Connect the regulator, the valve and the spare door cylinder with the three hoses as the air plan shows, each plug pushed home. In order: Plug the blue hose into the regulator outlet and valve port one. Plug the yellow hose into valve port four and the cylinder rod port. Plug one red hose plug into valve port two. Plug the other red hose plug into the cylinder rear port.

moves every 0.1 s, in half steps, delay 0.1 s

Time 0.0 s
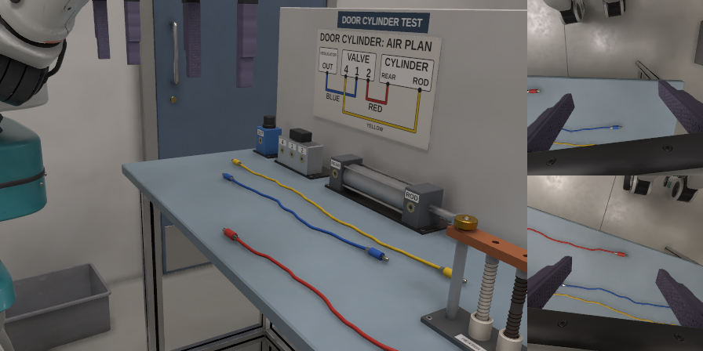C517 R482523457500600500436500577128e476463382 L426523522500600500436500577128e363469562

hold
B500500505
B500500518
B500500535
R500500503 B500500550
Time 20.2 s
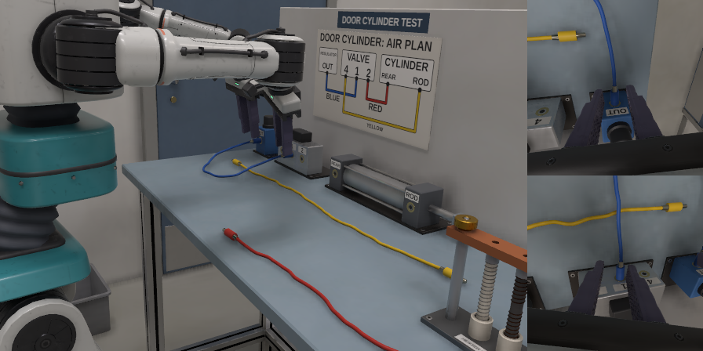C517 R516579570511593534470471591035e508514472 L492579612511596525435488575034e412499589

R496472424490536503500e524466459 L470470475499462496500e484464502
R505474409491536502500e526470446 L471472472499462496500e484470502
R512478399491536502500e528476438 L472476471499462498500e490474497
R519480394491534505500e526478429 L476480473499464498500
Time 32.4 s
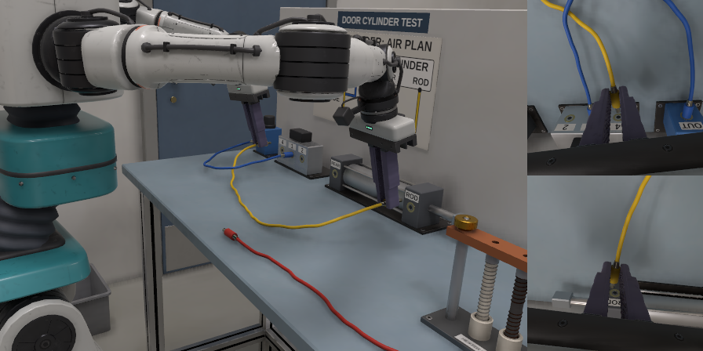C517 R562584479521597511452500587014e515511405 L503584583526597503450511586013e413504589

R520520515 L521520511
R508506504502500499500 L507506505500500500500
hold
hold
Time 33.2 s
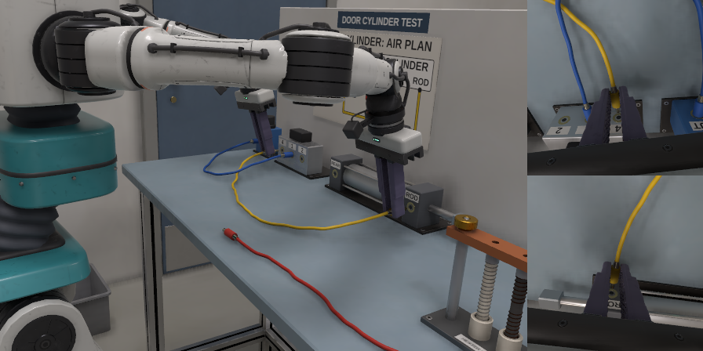C517 R566587481521597512451500587014e516511408 L507587585526596503451511586013e416506587

R511500504 L511500507
R509500505 L509500505
R508498507 L509498505
R509500505 L509500505
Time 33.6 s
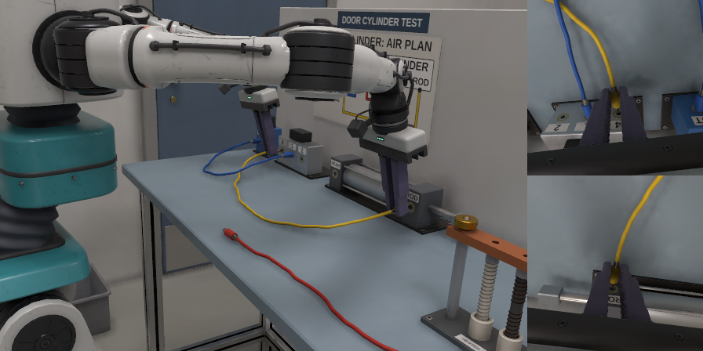C517 R568587483521597512451500587014e517511410 L509587587525597503451510587013e418507585

R509500505 L509500505
R511500507 L509500505
R513498507 L513500507
R515500509 L516500508
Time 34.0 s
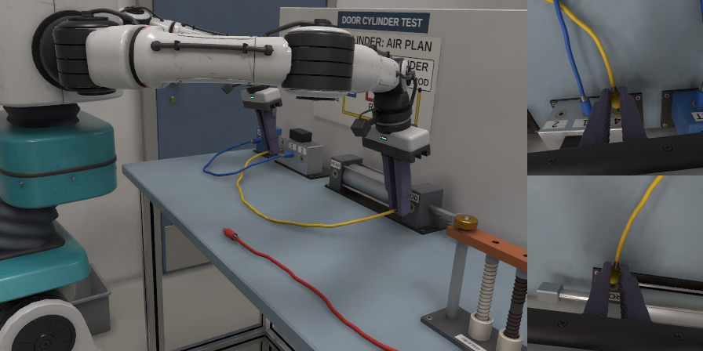C517 R569587483520597511451500587014e517511412 L510587587525597503451510587013e420508584

R519500511 L517500509
R516500510 L516500508
R520500512 L520500510
R523500513 L523500513
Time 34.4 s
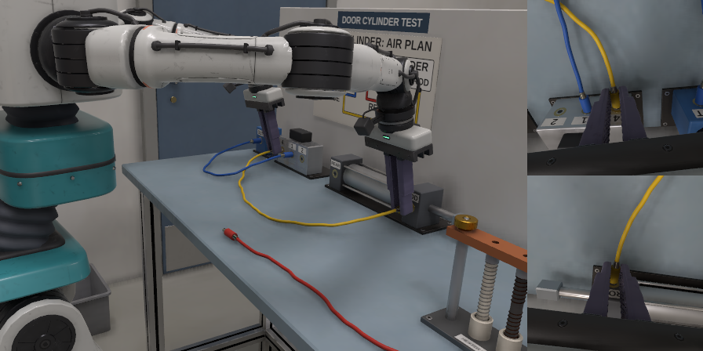C517 R570587484519598511451500587014e518511415 L511587588524597502451510587013e422509582

R525500516 L527500515
R529500518 L530502515
R527500515 L527500515
R530500519 L531500517
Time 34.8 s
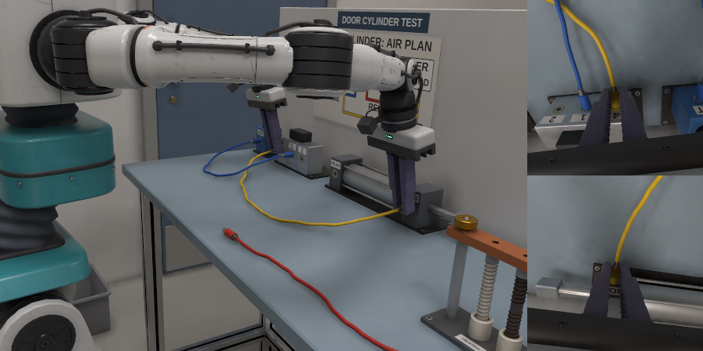C517 R571587484519598510451500587014e518512417 L512587589523597502451510587013e424510580

R505508503500500500500 L505506503500500500500
hold
hold
hold
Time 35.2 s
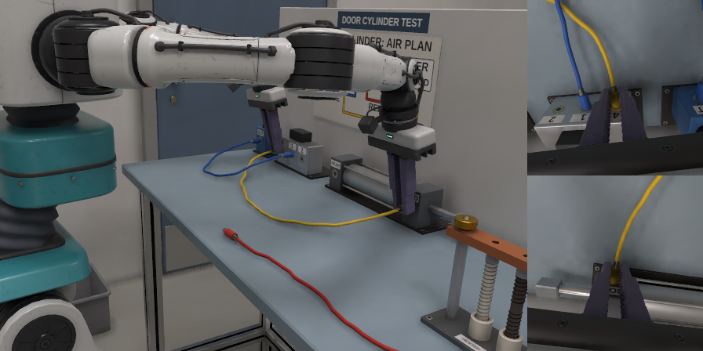C517 R571587484518598510451500587014e518512416 L512587589522597502451510587013e424510580

hold
hold
R501506502 L501506502
R496506498 L496506498
L495506497
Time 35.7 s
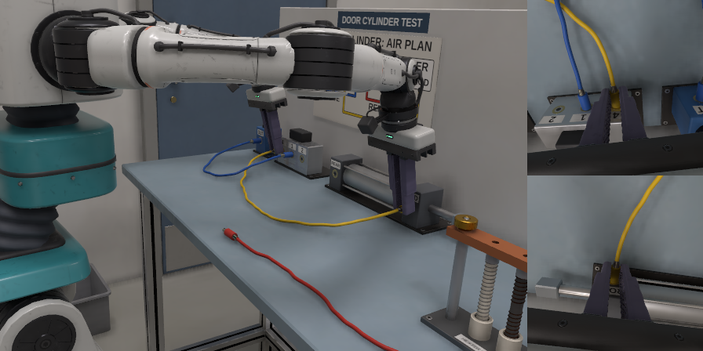C517 R571587484519598510451500587014e518512415 L512587589523597502451510587013e423509582

hold
hold
R500500500500500500500
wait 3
R499502498498500501521 L496506498498500504521
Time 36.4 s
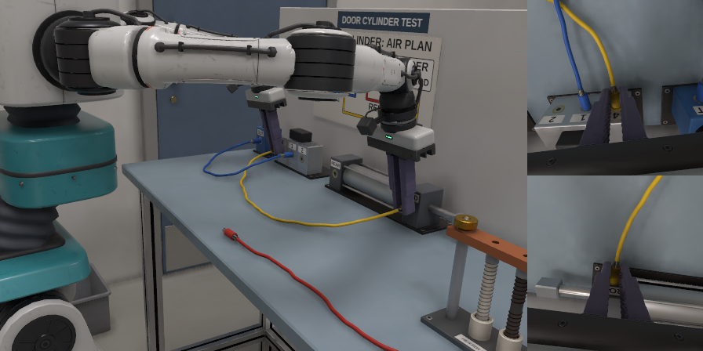C517 R571587484519598511451500587014e518512415 L512587589524597502451510587013e422509582

R496506498
R496506498500500503500
hold
R499500498 L499500498
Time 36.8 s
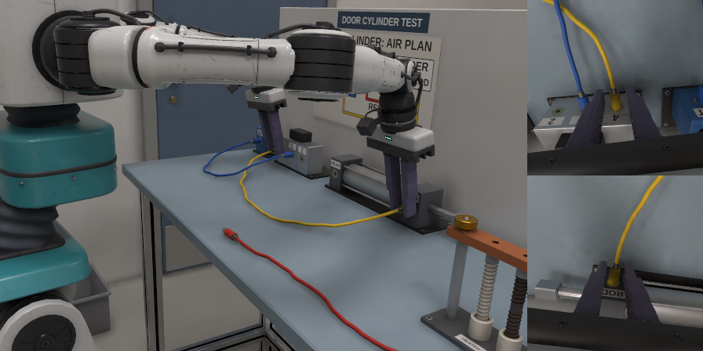C517 R571588484518598510451500587035e518512415 L512588589522597502451510587034e423510581

R499494498500498500500 L499494498
R496478498500492500500 L492478499
R490464497500484500500 L483464498
R485462497500476500500 L478460497503500500500
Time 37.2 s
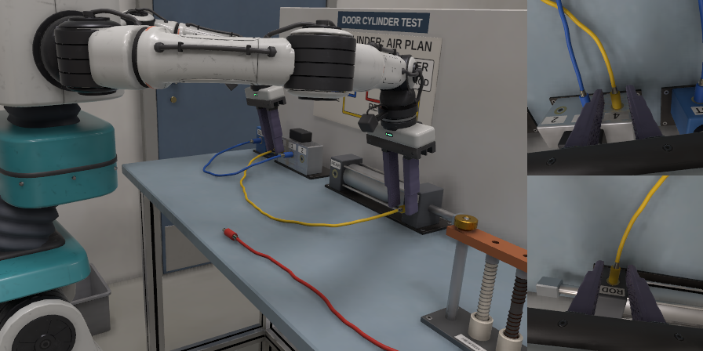C517 R570584484517598511446500584035e517510413 L510584588522597502451510587034e421507583

R482468496500468500500 L476466496
R479470496500464500500 L473468495
R471472495501464502500 L472468497501500502500
R463474496503466500500 L468466497
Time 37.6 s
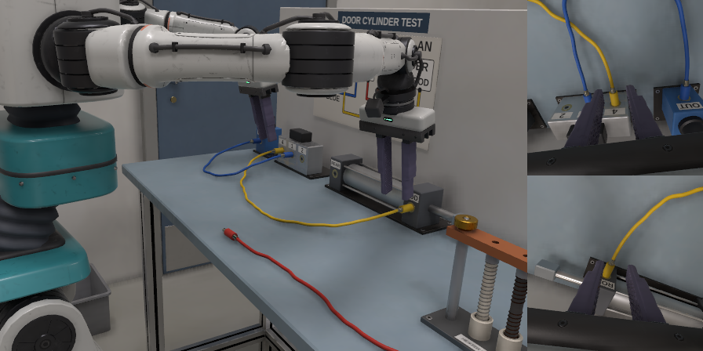C517 R565577483514598516426500567035e516509408 L504576587522598504451508587034e415502587

R458476492500466500500 L464466500503500500500
R450478491500464500500 L464470503e465470517
R445480492501464502500 L462470504501500502500
R437484488501464502500 L461470505
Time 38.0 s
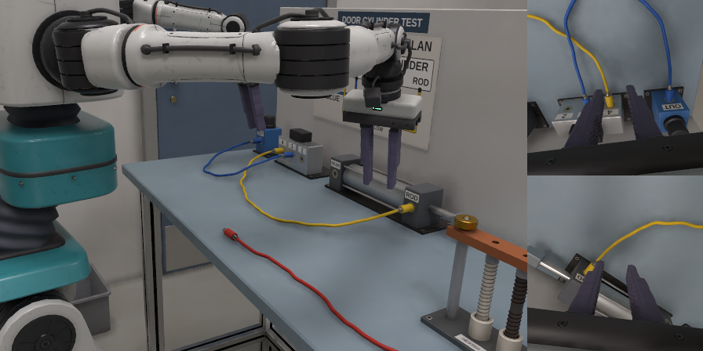C517 R554572481510598520411500545035e513508401 L496569588522597505451506587034e407496591

R429486487501464502500e484494467 L459470509501500502500
R423486486501466502500e482496464 L459472512501500502500
R419490487501466502500e481496466 L460474514501500502500
R415494485500464500500e480500465 L460478516501500502500
